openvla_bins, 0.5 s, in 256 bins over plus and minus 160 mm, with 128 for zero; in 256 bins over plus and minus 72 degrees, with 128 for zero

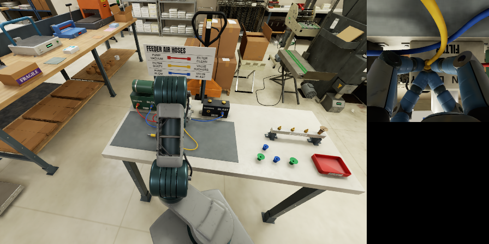R 7 -76 967, 11 -27 96, -66 -74 -13, 10, tips 0 -20 155, 18 0 155, 0 9 151, -8 0 151. Base. Head -27 46. Camera 706, 0 -69 -72

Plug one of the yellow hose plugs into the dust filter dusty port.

129 123 133 128 128 128 0 128 128 128 128 128 128 128 128 128 128 128 128 128 128 128 128 128
